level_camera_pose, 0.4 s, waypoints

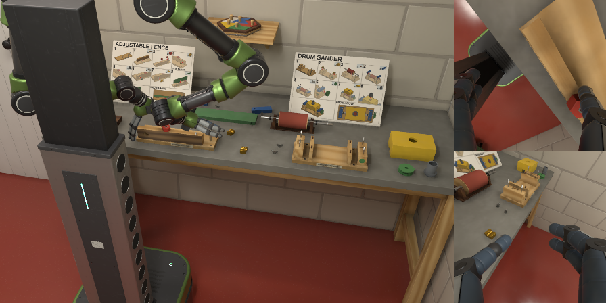R -43 912 1379, 89 45 4, 19 -30 -94, 50, tips 0 -34 145, 12 33 147, -12 33 147. L -343 1017 1535, 0 100 -1, 79 0 61, 126, tips 0 76 145, 12 -74 146, -12 -74 146. Base. Camera 1102, 0 59 81, 100 1 0
R489728595589545504519470406050t500500500i500500500m500500500 L414754634500600499579500561126t500500500i500500500m500500500 B500500500

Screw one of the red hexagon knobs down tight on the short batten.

R489728595589545504519470406051 L422754630500600500579500561126t500505498i500501500 B500499500
